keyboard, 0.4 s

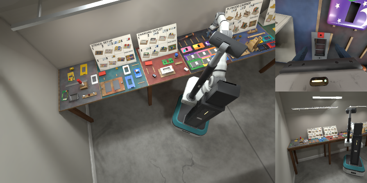R 755 1210 1297, 1 100 0, -87 1 -50, 97. Base. Camera 1226, -8 90 43, 100 9 0

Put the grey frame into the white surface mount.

> r11
